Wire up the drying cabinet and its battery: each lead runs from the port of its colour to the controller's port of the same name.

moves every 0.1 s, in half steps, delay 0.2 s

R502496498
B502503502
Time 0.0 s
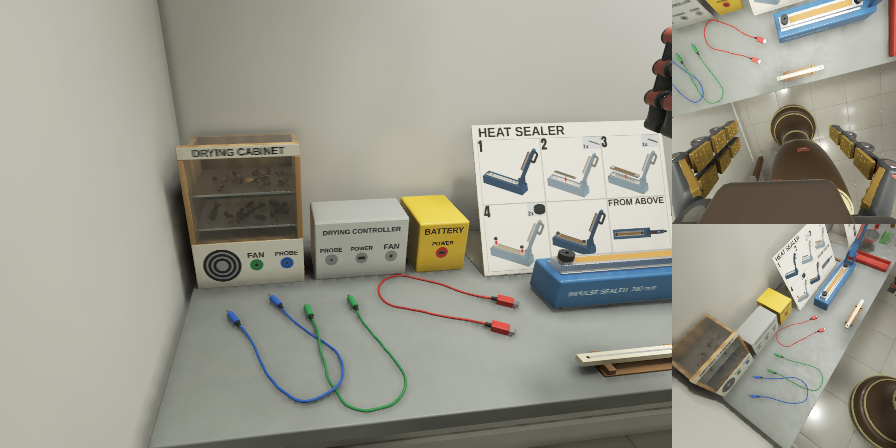C526 R594524344500600500600500493132e606410250

B507511506
R500498498 B513523512
B519534518
B525543524
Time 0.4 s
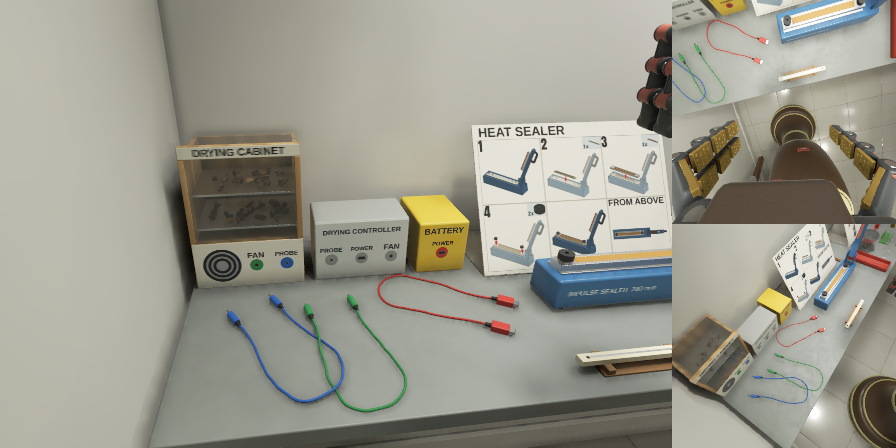C526 R592524345499600500600501494132e604410251

B529551528
B531557530
B533559531
B533559532
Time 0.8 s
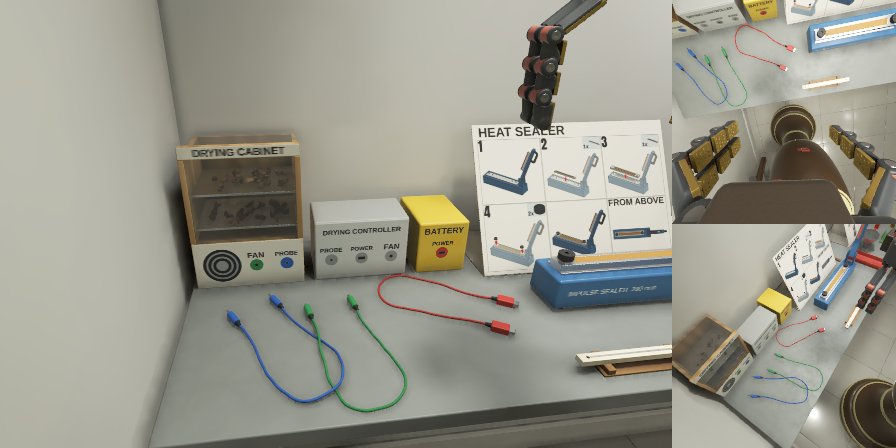C526 R565525356500600500600500501132e587411262

B531556531
B528550527
B524542523
B519533518
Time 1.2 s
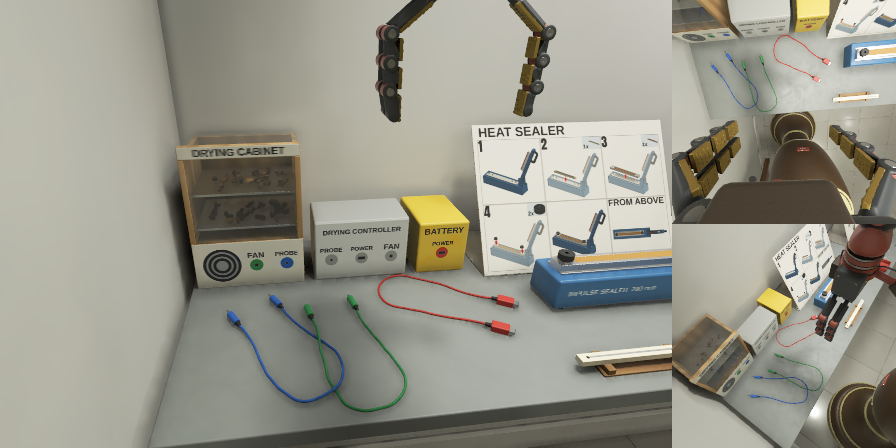C526 R530525365500600500599500510132e561410273

B512521512
B505509505
hold
hold
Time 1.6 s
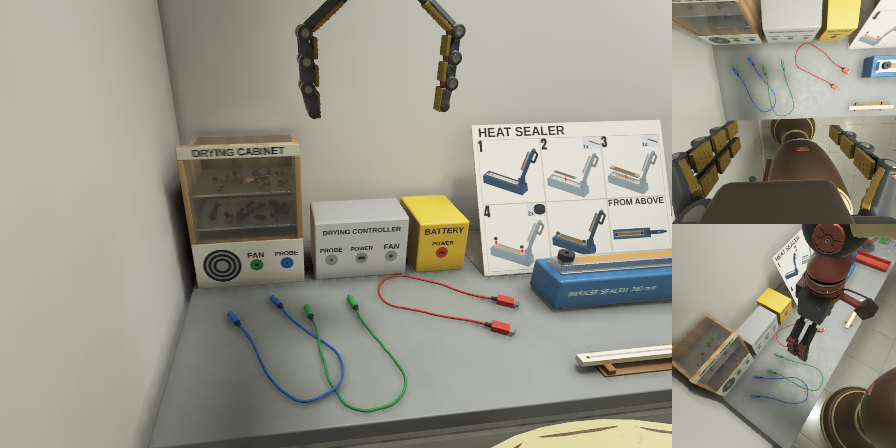C526 R513525369500600500599500515132e546410279

hold
hold
R497512505502500500460
R500522508504500501460
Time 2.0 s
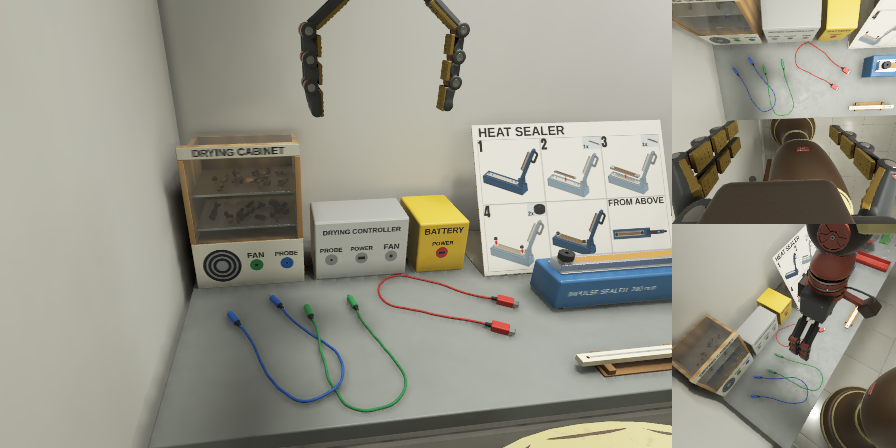C526 R514524368500600500599500514132e545410279

R505534514504498501460
R504540517506498501500
R503548523508498502460
R498552524508498502460
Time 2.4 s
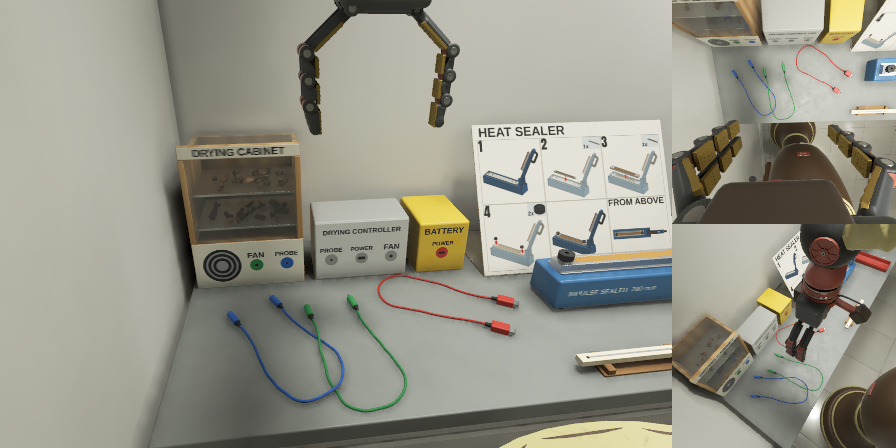C526 R513530371500600502599500515126e544411282

R498560526508496502460
R497564528510496502460
R499566531510496502460
R499566533512496503460
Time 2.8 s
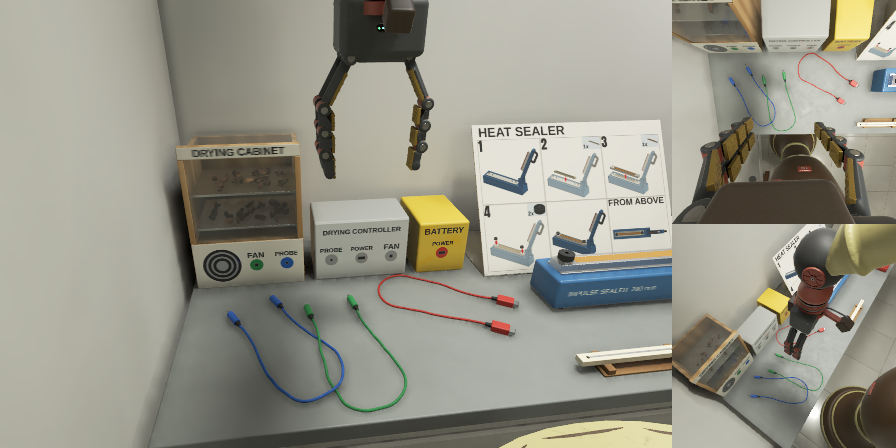C526 R513542377498600506599500517091e542414289

R499566533512496503460
R499566533512498503466
R497564530510498502500
R497562530510496502500
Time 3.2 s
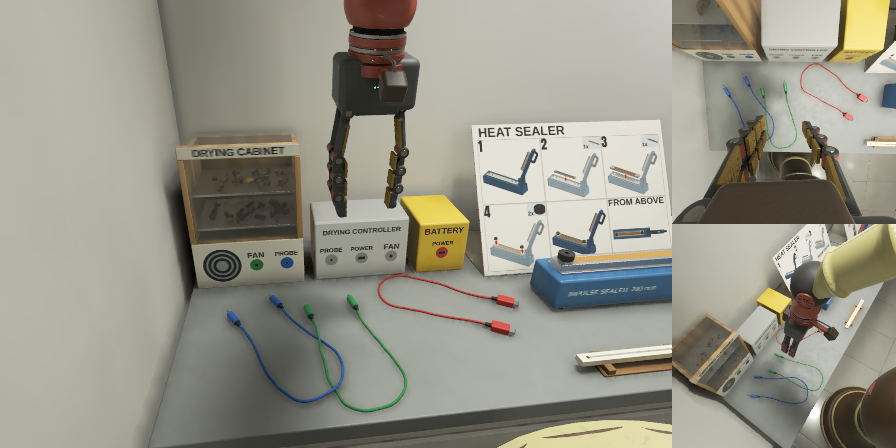C526 R512556384497599513598501519054e539418299

R498560526510496502500
R500556527510498502500
R501550523508498502500
R501544521508498502500
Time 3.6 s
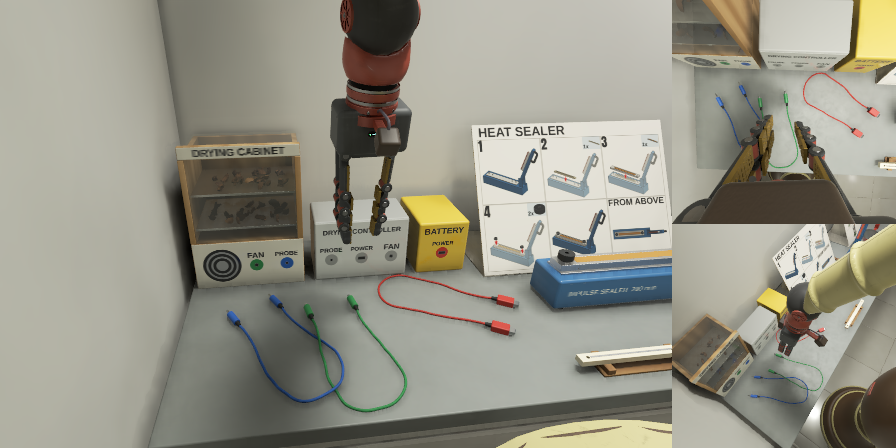C526 R511571391495598519598501522034e535425311

R502536517508498502500
R503528515506498501500
R502514509
hold
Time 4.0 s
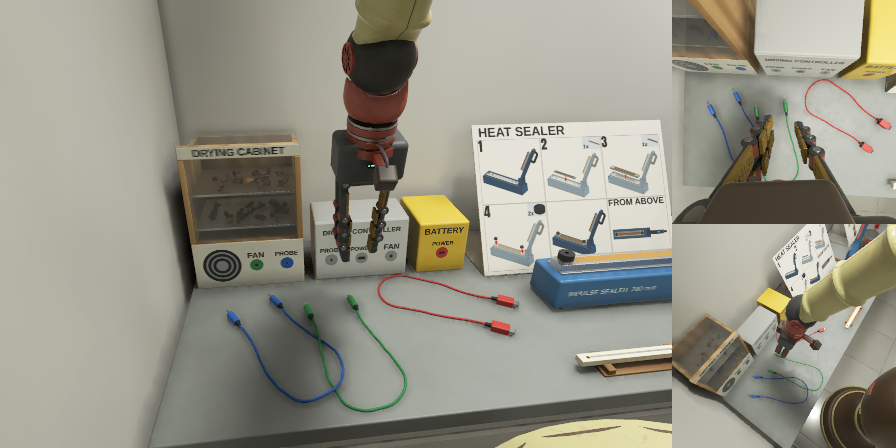C526 R511579395494597522597501523034e534429316

hold
hold
hold
R502498499
